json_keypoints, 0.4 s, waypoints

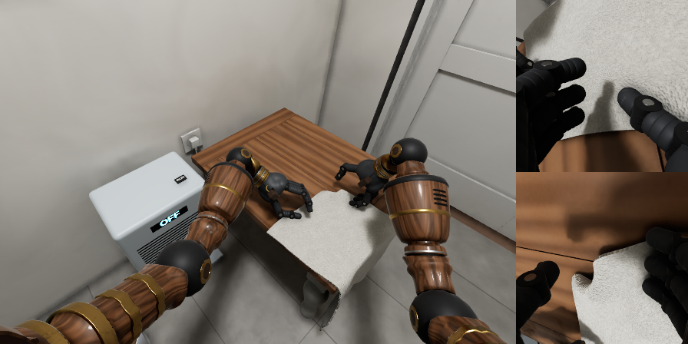R 675 -254 488, 31 31 -90, -64 -63 -44, 69, tips 0 -45 145, 23 42 146, 0 42 146, -23 41 146. L 588 -102 482, -30 -79 -53, -38 61 -69, 25, tips 0 22 145, 23 -21 146, 0 -21 146, -23 -21 146. Head 3 46. Camera 130 4 1104, 70 3 -72, 5 -100 0
{"right": {"points": [638.2, -291.4, 596.0, 703.5, -225.6, 507.7, 646.9, -282.1, 468.6], "thumb": [0.0, -44.6, 145.1], "index": [23.0, 42.2, 146.4], "middle": [0.0, 42.1, 146.4], "ring": [-23.0, 41.5, 146.4]}, "left": {"points": [623.8, -6.9, 546.1, 579.3, -87.9, 466.2, 596.5, -115.7, 497.8], "thumb": [0.0, 22.1, 144.8], "index": [23.0, -21.3, 146.2], "middle": [0.0, -21.0, 146.4], "ring": [-23.0, -21.2, 146.2]}, "head": [0.050, 0.798]}

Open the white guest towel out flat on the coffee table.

{"right": {"points": [638.2, -292.6, 593.4, 704.5, -225.8, 505.8, 646.0, -284.6, 465.3], "thumb": [0.0, -45.0, 145.0], "index": [23.0, 44.6, 146.9], "middle": [0.0, 44.9, 146.5], "ring": [-23.0, 47.7, 146.4]}, "left": {"points": [623.4, -7.4, 543.9, 577.8, -86.9, 462.4, 596.9, -117.7, 497.2], "thumb": [0.0, 27.6, 145.9], "index": [23.0, -21.2, 146.2], "middle": [0.0, -21.6, 146.6], "ring": [-23.0, -21.1, 146.3]}}
